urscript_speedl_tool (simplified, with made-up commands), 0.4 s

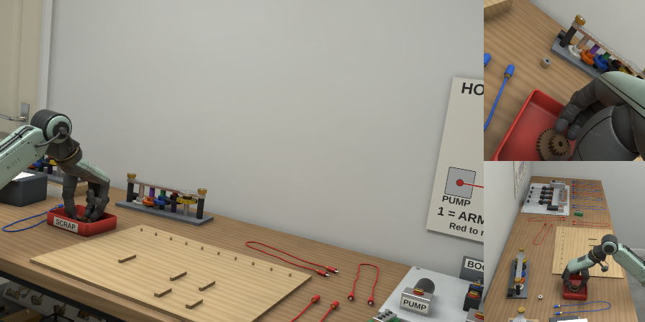R -355 407 1325, 0 100 0, 56 0 83, 33, tips 20 30 148, 30 82 150, 7 82 150, -13 49 75. Base. Camera 439, 2 17 99, 99 -12 0

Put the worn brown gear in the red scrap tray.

speedl(in_tool([0.000, -0.001, -0.038, 0.00, 0.00, 0.00]), a=5)
rq_move(181)
set_thumb([0.000, 0.000, 0.000])
set_index([0.000, 0.000, 0.000])
set_middle([0.003, 0.001, 0.000])
set_ring([0.000, 0.001, 0.003])
set_base([0.000, 0.000, 0.000])
